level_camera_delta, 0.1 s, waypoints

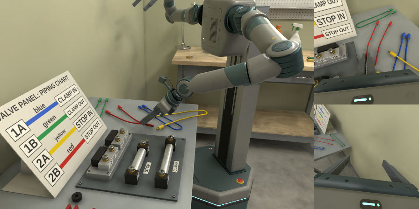R -115 66 1731, -68 64 -36, -57 -16 80, 128. L -56 501 935, -66 71 25, 35 0 94, 5. Base. Camera 549, 0 41 91, 100 0 0

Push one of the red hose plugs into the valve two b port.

R499500501500500500500 L501527499500500500495 B500500499
